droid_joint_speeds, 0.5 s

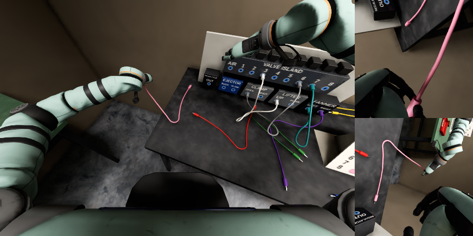R joints 76 79 -52 114 -108 61 107, 533 -204 297, 74 -12 -67, -4 97 -22, 12, tips 14 22 90, 14 57 91, 5 36 62. L joints 60 49 -56 105 47 -85 21, 595 183 133, 55 57 -61, -62 77 16, 4, tips 15 -27 90, 15 -48 92, 6 -38 52. Torso joints 275. Base. Head 0 52. Camera 115 -1 539, 54 0 -84, 0 -100 0

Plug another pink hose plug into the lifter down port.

[0.06, -0.21, -0.23, -0.19, 0.95, -0.56, -0.50, 0.84, 0.000, 0.000, 0.000, 0.000, 0.000, 0.000, 0.000, 0.000, 0.000, -0.01, 0.00, 0.00, -0.01, -0.01, 0.01, 0.00, 1.00, 0.000, 0.000, 0.000, 0.000, 0.000, 0.000, 0.000, 0.000, 0.000, 0.003, 0.000, 0.000, 0.000, 0.00, 0.00]
